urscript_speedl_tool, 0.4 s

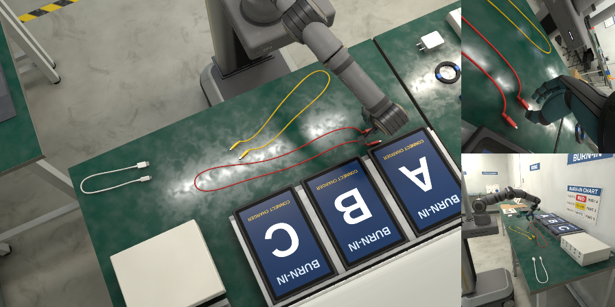R 317 1257 518, 24 96 -14, -27 21 94, 24, tips 13 21 104, 20 57 105, 5 58 105. Base. Camera 2081, -6 94 33, 100 7 0

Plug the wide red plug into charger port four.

speedl(in_tool([0.011, 0.008, 0.011, 0.00, 0.00, 0.00]), a=5)
rq_move(187)
set_thumb([0.000, 0.007, 0.000])
set_index([0.000, -0.008, 0.000])
set_middle([0.000, -0.006, 0.000])
set_base([0.000, 0.000, 0.000])
